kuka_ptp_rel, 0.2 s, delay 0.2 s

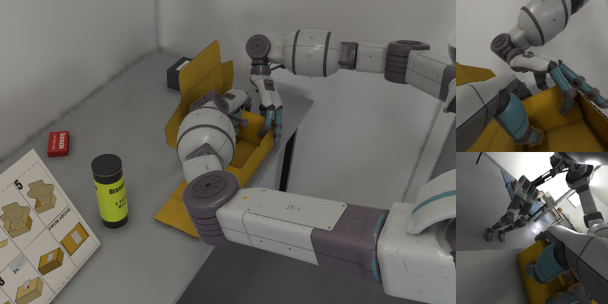R joints 77 57 -59 72 -64 100 51, 656 -421 852, 6 27 -96, -72 68 15, 43, tips 28 50 150, 32 148 145, 4 79 154. L joints 92 -1 -88 60 110 -31 -43, 726 -402 870, -3 -39 -92, -15 91 -38, 73, tips 22 -11 153, 30 -105 154, 6 -105 154. Torso joints 473. Base. Camera 204 752 1810, 33 -69 -65, -88 -47 4

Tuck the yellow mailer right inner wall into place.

R: PTP_REL {A1 0.09, A2 0.07, A3 0.06, A4 0.07, A5 0.04, A6 0.05, A7 0.03}
R: GRIP(39.9)
L: PTP_REL {A1 2.80, A2 -1.61, A3 -4.20, A4 -0.72, A5 -1.29, A6 1.33, A7 1.85}
L: GRIP(72.9)
SET_torso({t1 -0.9})
